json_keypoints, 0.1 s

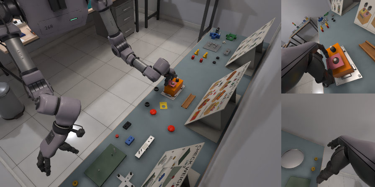R 562 -289 1039, 11 -1 -99, 5 -100 2, 96, tips 15 -12 123, 26 105 124, 5 106 125, -16 106 122, -40 102 103. L 397 442 884, 2 -1 -100, 39 -92 2, 23, tips 15 -20 109, 23 -72 110, 5 -45 63, -12 -43 56, -28 -40 51. Base. Camera 988 -228 1720, -55 41 -73, 62 79 -2
{"right": {"points": [548.8, -287.4, 1158.0, 559.6, -230.8, 1037.8, 564.9, -346.7, 1039.8], "thumb": [15.0, -12.0, 123.1], "index": [25.9, 105.4, 124.4], "middle": [5.0, 106.3, 125.3], "ring": [-16.1, 106.2, 121.7], "little": [-39.7, 102.0, 103.2]}, "left": {"points": [394.6, 443.3, 1004.4, 405.3, 421.8, 884.8, 388.4, 461.5, 884.0], "thumb": [14.9, -20.3, 109.3], "index": [23.2, -72.1, 109.8], "middle": [5.0, -44.8, 63.0], "ring": [-11.8, -43.2, 55.6], "little": [-27.7, -40.1, 51.1]}, "base": [0.0, 0.0, 0.000]}

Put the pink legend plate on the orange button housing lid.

{"right": {"points": [548.7, -287.4, 1158.0, 559.5, -230.9, 1037.8, 564.7, -346.8, 1039.7]}, "left": {"points": [395.1, 443.6, 1001.2, 402.5, 429.3, 881.5, 391.4, 455.0, 881.0], "thumb": [19.0, -42.1, 101.8], "index": [22.2, -52.2, 100.5], "ring": [-11.6, -43.3, 55.6], "little": [-27.5, -40.1, 51.1]}}
